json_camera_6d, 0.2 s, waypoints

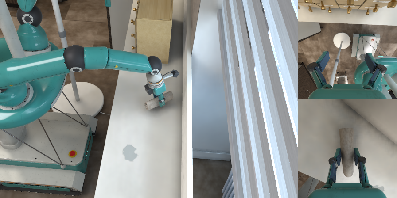R 45 4 1389, 13 56 82, 52 66 -54, 34. L -187 -479 1526, -2 64 77, -8 76 -64, 96. Camera 1115, 2 -64 -77
{"right": {"position": [0.045, 0.004, 1.389], "rotation": [0.846, -0.492, 0.203, 0.516, 0.663, -0.542], "gripper": 0.034}, "left": {"position": [-0.187, -0.479, 1.526], "rotation": [0.996, 0.077, -0.032, -0.080, 0.762, -0.642], "gripper": 0.096}}

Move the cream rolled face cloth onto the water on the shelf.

{"right": {"position": [0.024, 0.021, 1.361], "rotation": [0.898, -0.416, 0.141, 0.416, 0.703, -0.577], "gripper": 0.032}, "left": {"position": [-0.187, -0.479, 1.526], "rotation": [0.997, 0.076, -0.033, -0.080, 0.763, -0.642], "gripper": 0.096}}
